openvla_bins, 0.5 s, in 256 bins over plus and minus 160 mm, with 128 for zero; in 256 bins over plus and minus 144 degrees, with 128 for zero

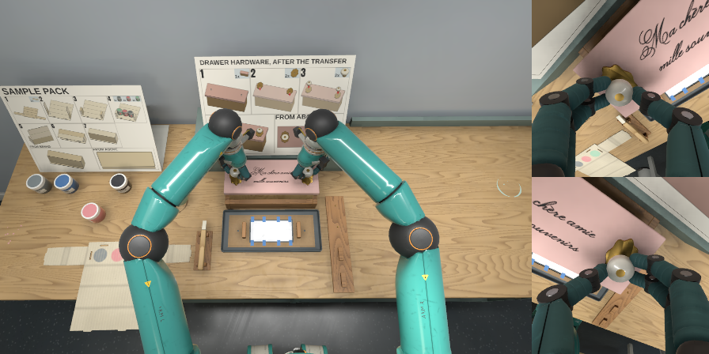R 122 -16 884, 0 41 91, 82 -53 24, 21, tips 0 -21 144, 12 18 146, -12 16 145. L -88 -16 885, 0 42 91, 72 63 -29, 21, tips 0 20 145, 12 -18 146, -12 -18 146. Base. Camera 956, 0 -42 -91

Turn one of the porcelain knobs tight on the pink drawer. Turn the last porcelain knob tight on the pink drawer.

127 129 129 129 151 177 17 128 106 138 128 145 135 128 143 134 128 128 128 128 151 177 18 128 149 138 128 111 135 128 111 135 128 128 128
